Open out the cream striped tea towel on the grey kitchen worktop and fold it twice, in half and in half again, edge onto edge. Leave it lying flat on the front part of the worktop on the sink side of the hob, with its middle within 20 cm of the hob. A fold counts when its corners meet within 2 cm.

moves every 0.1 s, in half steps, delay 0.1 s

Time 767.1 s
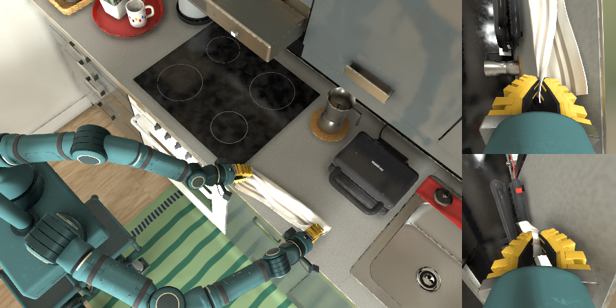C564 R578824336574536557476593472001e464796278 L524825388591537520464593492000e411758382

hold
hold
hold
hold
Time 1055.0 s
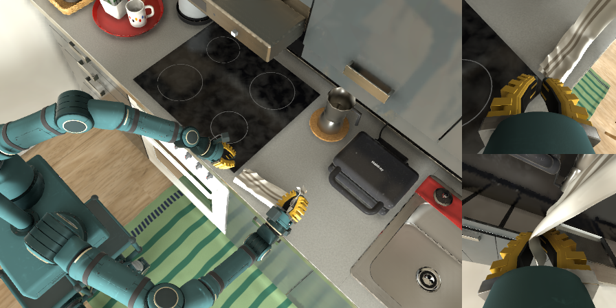C564 R561796355567468567449547572004e464782276 L510818399574567492489500401008e403740397

R491500513490494497500 L489496512500510500500
R482498525481490492500 L481492524500520500500
R476498532474486488500 L473488529500528500500
R473498538470482488500 L470486531500532500500
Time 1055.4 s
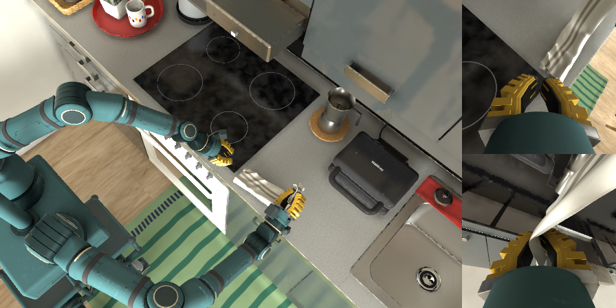C564 R559796358562472573448555565004e464780277 L507817401573567485480500402008e401739403

R471500541468480487500 L470486530500530500500
R467504541467482489500 L478490524500524500500
R462508541467484489500 L484496517499518502500
R459512542468486492500e499450515 L492498507
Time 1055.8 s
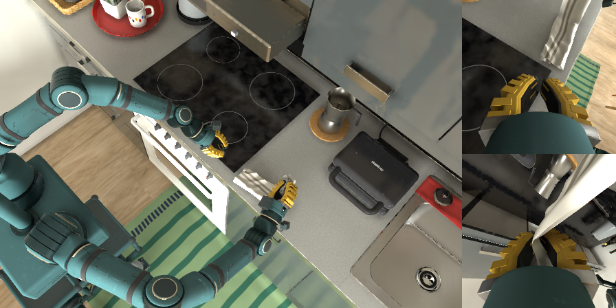C564 R552796366550485585446572544004e465771279 L502814407569567472462500408008e397737414

R459516542467488494500e499450518
R458518541467488494500e499452520
R459522539469488495500
R460528536468488496500
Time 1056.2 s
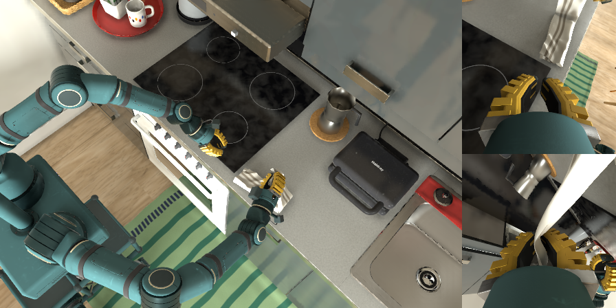C564 R544799375542503591448582522004e464762282 L501814407568567470459500409008e397737416

R464532533470488497500 L502498501
R464536528470490497500
R467540528472490496500e502488513
R472536523475492496500e503494511
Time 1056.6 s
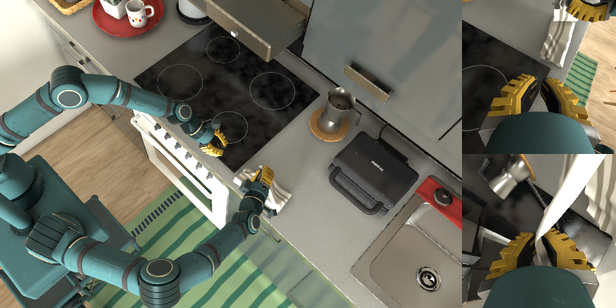C564 R536806381536521591449586500004e464755286 L501814407568567470459500409008e397737415

R475534521480492496500
R478530515482492495500
R482526513484492496500
R486520509486494497500
